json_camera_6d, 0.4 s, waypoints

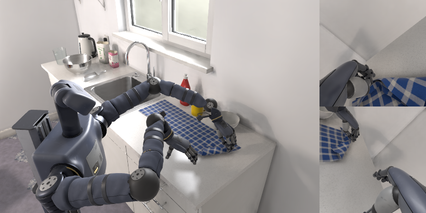R 93 225 1089, 3 85 52, 99 3 -11, 96, tips 15 -12 123, 21 106 124, 4 106 125, -13 107 122, -28 104 102. L 328 203 1273, 9 88 46, -62 -31 72, 0, tips 19 -72 108, 21 -83 128, 4 -79 126, -11 -72 124, -33 -85 111. Camera 1789, -3 -85 -52
{"right": {"position": [0.093, 0.225, 1.089], "rotation": [0.110, -0.521, 0.846, 0.994, 0.035, -0.108], "gripper": 0.096, "thumb": [0.015, -0.012, 0.123], "index": [0.021, 0.106, 0.124], "middle": [0.004, 0.106, 0.125], "ring": [-0.013, 0.107, 0.122], "little": [-0.028, 0.104, 0.102]}, "left": {"position": [0.328, 0.203, 1.273], "rotation": [-0.777, 0.347, -0.525, -0.624, -0.311, 0.717], "gripper": 0.000, "thumb": [0.019, -0.072, 0.108], "index": [0.021, -0.083, 0.128], "middle": [0.004, -0.079, 0.126], "ring": [-0.011, -0.072, 0.124], "little": [-0.033, -0.085, 0.111]}}

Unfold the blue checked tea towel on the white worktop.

{"right": {"position": [0.093, 0.225, 1.089], "rotation": [0.110, -0.521, 0.846, 0.994, 0.034, -0.108], "gripper": 0.096, "thumb": [0.015, -0.012, 0.123], "index": [0.021, 0.106, 0.124], "middle": [0.004, 0.106, 0.125], "ring": [-0.013, 0.107, 0.122], "little": [-0.028, 0.104, 0.102]}, "left": {"position": [0.328, 0.203, 1.273], "rotation": [-0.777, 0.347, -0.525, -0.624, -0.311, 0.717], "gripper": 0.004, "thumb": [0.020, -0.073, 0.106], "index": [0.021, -0.093, 0.125], "middle": [0.004, -0.094, 0.125], "ring": [-0.012, -0.088, 0.123], "little": [-0.028, -0.095, 0.107]}}
